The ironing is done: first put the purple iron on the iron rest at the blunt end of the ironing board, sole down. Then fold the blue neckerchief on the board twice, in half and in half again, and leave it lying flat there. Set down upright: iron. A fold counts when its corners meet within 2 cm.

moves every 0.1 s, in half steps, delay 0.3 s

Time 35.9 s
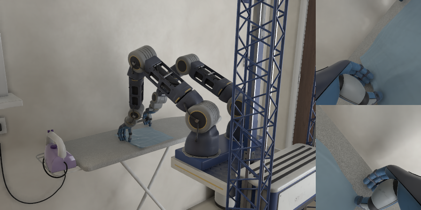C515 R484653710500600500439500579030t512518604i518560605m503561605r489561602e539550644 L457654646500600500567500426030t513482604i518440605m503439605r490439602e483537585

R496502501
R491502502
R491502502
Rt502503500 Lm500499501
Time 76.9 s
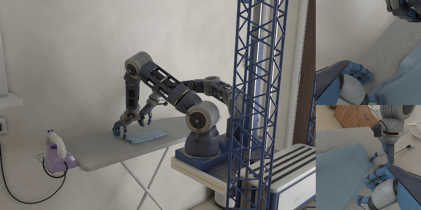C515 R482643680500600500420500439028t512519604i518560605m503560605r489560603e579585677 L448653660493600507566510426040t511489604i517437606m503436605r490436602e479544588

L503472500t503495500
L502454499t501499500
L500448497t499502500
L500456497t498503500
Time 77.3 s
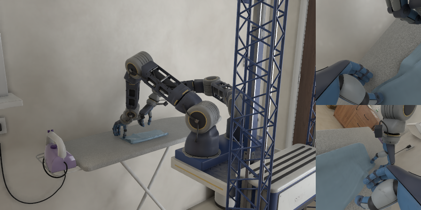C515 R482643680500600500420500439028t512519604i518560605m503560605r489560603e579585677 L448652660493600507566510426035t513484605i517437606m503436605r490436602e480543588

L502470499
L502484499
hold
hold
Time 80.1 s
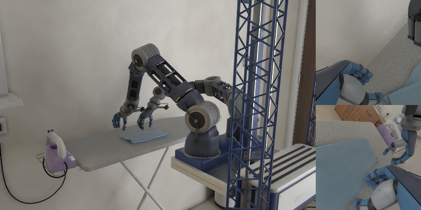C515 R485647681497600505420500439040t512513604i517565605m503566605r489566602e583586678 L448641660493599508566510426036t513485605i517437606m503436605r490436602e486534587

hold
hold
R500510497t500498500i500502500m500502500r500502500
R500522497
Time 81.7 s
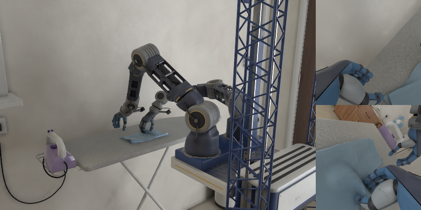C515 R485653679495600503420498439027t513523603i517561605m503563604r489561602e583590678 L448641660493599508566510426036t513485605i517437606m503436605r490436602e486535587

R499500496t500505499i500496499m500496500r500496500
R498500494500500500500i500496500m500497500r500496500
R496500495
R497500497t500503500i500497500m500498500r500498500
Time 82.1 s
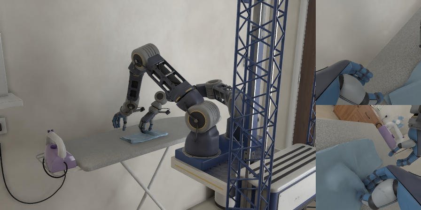C515 R484653678495600503420498439016t513529602i517556604m503558604r489556603e582590678 L448641660493599508566510426036t513485604i517437606m503436605r490436602e486535587

R500500497t500503500i500497500m500497500r500498500
Rr500498500
R502500499500500500500t500504499i500497500m500497500r500497500
Ri500497499
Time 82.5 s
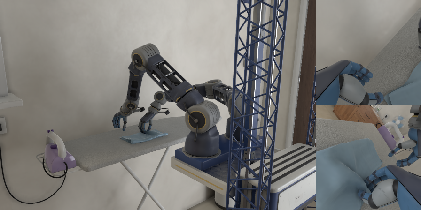C515 R483653678495600503420498439009t513532602i517552604m503555604r489553603e582590678 L448641660493599508566510426036t513485605i517437606m503436605r490436602e486535587

R502494499t500503499i500497499m500498500r500497500
R502488499m500498500
R502478499t500502500i500497500
R502472499t500502500
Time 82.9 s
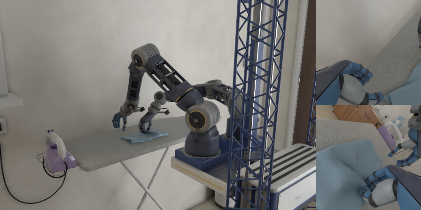C515 R483653678495600503421497439005t513534602i517550604m503552604r489550603e582590678 L448641660493599508566510426036t513485604i517437606m503436605r490436602e486535587

R502468499t500503500i500497500m500499500r500499500
R502466499t500502500m500498500r500498500
R500472497t500500501i500498500
R500480497t500499501i500499500r500498500
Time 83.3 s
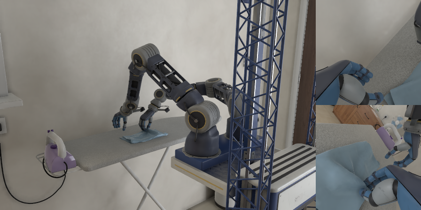C515 R483649678495600503420498439002t513535602i517549604m503551604r489548603e582588678 L448641660493599508566510426036t513485605i517437606m503436605r490436602e486534587

R502488499t500499501r500498500
Rt500499500
Rr500498500
Rt500499500
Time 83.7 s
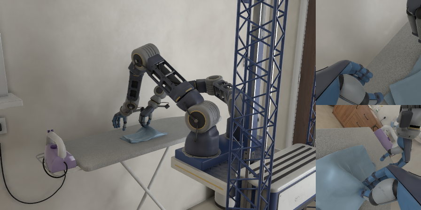C515 R483644678495600503421498439003t513534603i518549605m503549605r489546603e582584677 L448641660493599508566510426036t513485604i517437606m503436605r490436602e486534587

hold
R502502499t500499500
R502506499e498514501
R502512499
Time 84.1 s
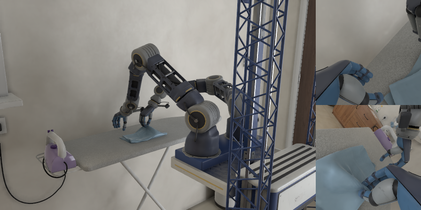C515 R483644678495600503420498439004t513532604i518548605m503549605r489544603e582584678 L448641660493599508566510426036t513485605i517437606m503436605r490436602e486534587

R503514500
R504516502
R505516503t500499501i500500501m500500501
R507514502
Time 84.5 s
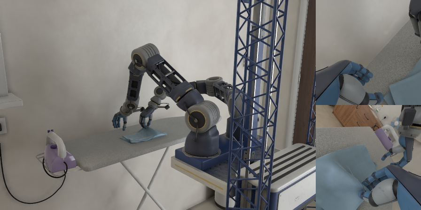C515 R483646678495600503421498439005t513532604i518548605m503549605r489544603e583586678 L448641660493599508566510426036t513485605i517437606m503436605r490436602e486534587

R508514504
R508512506t500501500m500499500r500499500
R509510508t500502500
R511508507i500499500
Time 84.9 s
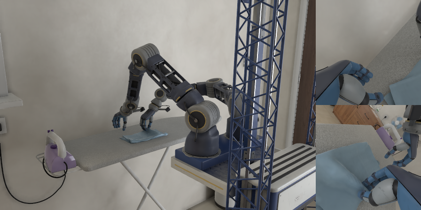C515 R484650679495600503421498439006t513531604i518549606m503549605r489544603e583589678 L448641660493599508566510426036t513485605i517437606m503436605r490436602e486534587

R510504505m500499500
R507502505i500498499r500499500
R505500503t500501500m500498500
hold
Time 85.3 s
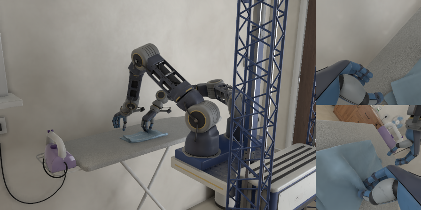C515 R486652681495600503420498439004t513532605i518549606m503548605r489543603e584590678 L448641660493599508566510426036t513485605i517437606m503436605r490436602e486534587

R503498500
Rr500499500
Rt500502500i500498500
hold
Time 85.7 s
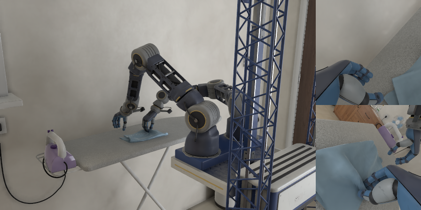C515 R487653681495600503421498439003t513532605i518548605m503547605r489542603e585590678 L448641660493599508566510426036t513485604i517437606m503436605r490436602e486534587

R502500499497500503500
R502502499494500508500t500502499m500499499r500499500
R503502500495500510500t500500499i500499500m500501500r500501500
R503502500497500505500t500492501i500507501m500508501r499510501
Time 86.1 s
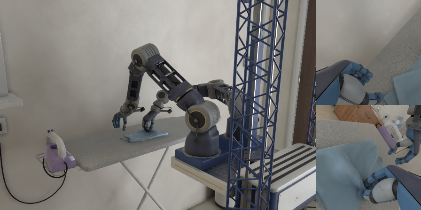C515 R487653681494600502421496439002t513533605i518547606m503547606r489541603e585591678 L448641660493599508566510426036t513485604i517437606m503436605r490436602e486534587

R502500499t500482500i500517500m500517500r499522501
Rt500479500i500520500m500518500r499524500
Rt500480499i500515499m500513499r501515499
Rt500483499i500507499r501508499
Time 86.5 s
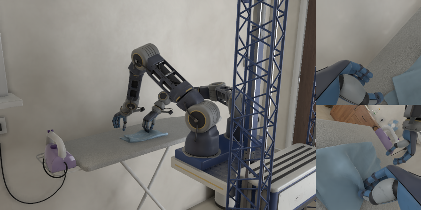C515 R487653682490599499421491440013t513528605i518553606m503554606r488551604e587594679 L448641660493599508566510426036t513485605i517437606m503436605r490436602e486534587

Rt500487499r501503499
Rt500490499m500501500
Rt500492500
Rt500504501i500496500m500499500r500495500
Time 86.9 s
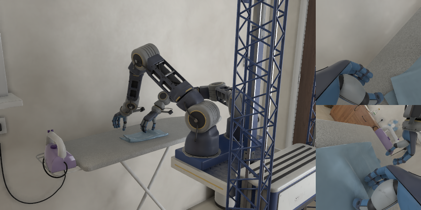C515 R487653682490599499421491440043t513512604i518568605m503567605r489567603e587594678 L448641660493599508566510426036t513485604i517437606m503436605r490436602e486534587

Rt501520499i500489499m500495499
Rt503536492i499481496m500490498
Rt504538488i499480495m500488498r500496500
Rt499486502i500511501m500505501r500505500
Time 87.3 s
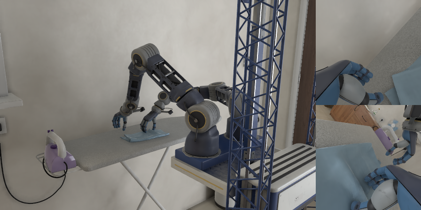C515 R487653682490599499421491440040t513512604i518563605m503566605r489564602e587594679 L448641660493599508566510426036t513485605i517437606m503436605r490436602e486534587

Rt498471506i501519503
Rt498470505i501518502
Rt499485501i500506500
Rt500490500i500500501
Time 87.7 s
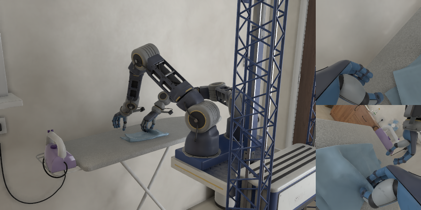C515 R487653682490599499421491440029t513522603i517563605m503564605r489566602e587594678 L448641660493599508566510426036t513485605i517437606m503436605r490436602e486534587

Rt500492500i500498500
hold
hold
hold
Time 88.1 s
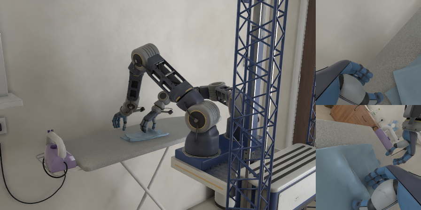C515 R487653681490599499421491440045t512511604i518569605m503567605r489568602e587594678 L448641660493599508566510426036t513485605i517437606m503436605r490436602e486534587

Rt501496500
L501500502t500502500i500498500m500498500r500498500
Rt501497500 L506506510
Rt501498501 L511512519t500505500i500495500m500495500r500495500
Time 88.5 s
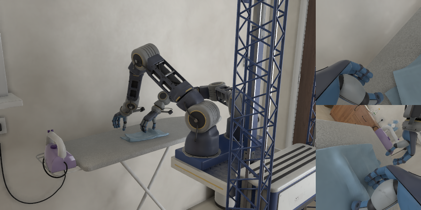C515 R487653681490599499421491440046t512509604i518567605m503567605r489568602e587594678 L448641660493599508566510426036t513485605i517437606m503436605r490436602e486534587

L513520525
Rt501498501 L515526527
L512528521
Rt501498500 L507528515
